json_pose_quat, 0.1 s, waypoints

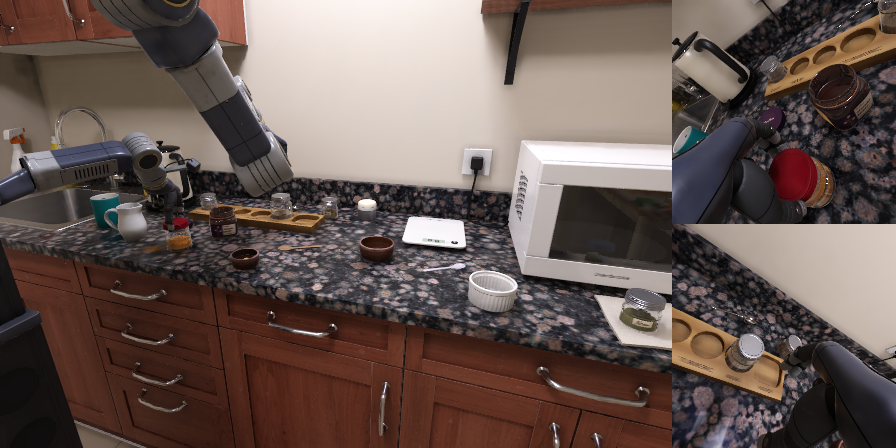R 559 -79 193, -1 -1 -100, 98 -20 -1, 79, tips 15 -1 124, 23 94 126, 6 94 125, -10 40 66, -21 39 60. L 401 130 77, 0 2 -100, -86 -50 -1, 57, tips 14 -10 125, 24 -82 125, 5 -81 125, -10 -42 56, -22 -42 51. Base. Camera -317 -605 409, 88 33 -35, 35 -94 -1
{"right": {"position": [0.559, -0.079, 0.193], "rotation": [0.000, -0.775, -0.632, 0.009], "gripper": 0.079, "thumb": [0.015, -0.001, 0.124], "index": [0.023, 0.094, 0.126], "middle": [0.006, 0.094, 0.125], "ring": [-0.010, 0.040, 0.066], "little": [-0.021, 0.039, 0.060]}, "left": {"position": [0.401, 0.130, 0.077], "rotation": [0.008, -0.867, 0.498, 0.003], "gripper": 0.057, "thumb": [0.014, -0.010, 0.125], "index": [0.024, -0.082, 0.125], "middle": [0.005, -0.081, 0.125], "ring": [-0.010, -0.042, 0.056], "little": [-0.022, -0.042, 0.051]}, "base": [0.000, 0.000, 0.000]}

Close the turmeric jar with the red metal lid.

{"right": {"position": [0.559, -0.078, 0.192], "rotation": [0.001, -0.773, -0.634, 0.009], "gripper": 0.080, "thumb": [0.015, -0.001, 0.125]}, "left": {"position": [0.401, 0.129, 0.065], "gripper": 0.043, "thumb": [0.017, -0.047, 0.117], "index": [0.022, -0.062, 0.122], "middle": [0.005, -0.063, 0.120], "ring": [-0.009, -0.041, 0.057]}}
